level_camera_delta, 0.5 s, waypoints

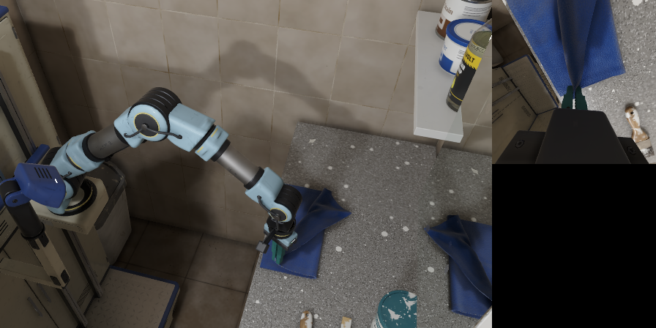R 94 1091 665, -1 100 0, 73 1 -68, 4. Camera 2045, 1 73 68, 100 -1 0

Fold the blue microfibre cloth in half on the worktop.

R495507491500500500497
